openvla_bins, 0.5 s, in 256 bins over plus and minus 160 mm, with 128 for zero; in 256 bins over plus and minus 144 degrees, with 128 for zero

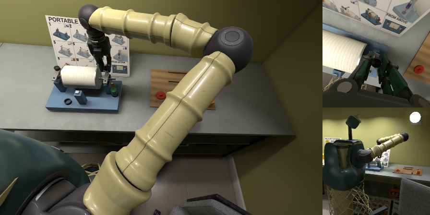R -276 -206 734, -11 50 86, 99 0 13, 22. Base. Camera 752, 11 -50 -86

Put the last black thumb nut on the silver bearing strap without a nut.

126 129 129 128 128 127 0 128 128 128
